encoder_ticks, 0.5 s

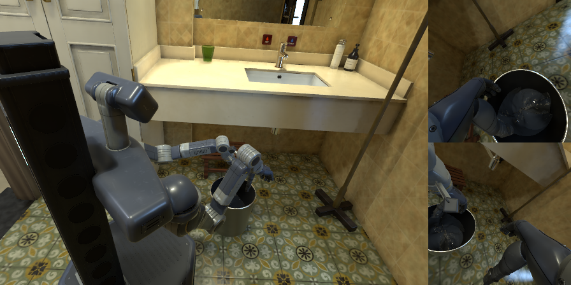R joints -13 45 14 108 -11 -114 -8, 513 -186 490, 0 0 -100, 100 0 0, 96, tips 15 -12 123, 21 106 124, 4 106 125, -13 107 122, -28 104 102. L joints 5 58 -52 63 35 -77 18, 599 4 340, -16 6 -99, -91 38 17, 78, tips 15 0 124, 21 -93 126, 4 -93 125, -12 -94 121, -28 -95 107. Torso joints 33. Camera -177 -577 1174, 61 58 -54, 72 -69 6
1896,2562,2211,3275,1924,750,1955,96,15,-12,123,21,106,124,4,106,125,-13,107,122,-28,104,102,2109,2708,1451,2769,2448,1172,2257,78,15,0,124,21,-93,126,4,-93,125,-12,-94,121,-28,-95,107,33

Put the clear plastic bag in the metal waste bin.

1896,2560,2211,3276,1924,751,1955,96,15,-12,123,21,106,124,4,106,125,-13,107,122,-28,104,102,2104,2766,1470,2789,2480,1102,2265,96,15,13,123,21,-106,125,4,-107,125,-12,-107,122,-28,-104,102,34
